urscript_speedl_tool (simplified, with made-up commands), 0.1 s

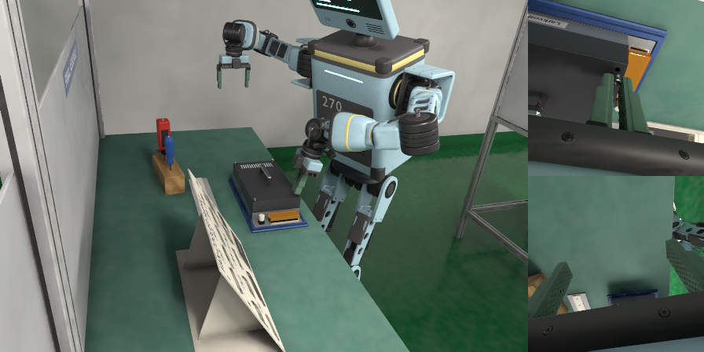R -95 525 1787, 0 100 0, 94 0 35, 103. L 147 698 1254, -26 96 -8, 28 0 -96, 8. Base. Camera 806, 3 46 89, 100 -6 0

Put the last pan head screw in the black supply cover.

right: speedl(in_tool([0.000, 0.000, 0.000, 0.00, 0.00, 0.00]), a=5)
right: rq_move(15)
left: speedl(in_tool([0.007, 0.000, 0.006, 0.00, 0.00, 0.00]), a=5)
left: rq_move(255)
set_base([0.000, 0.000, 0.00])
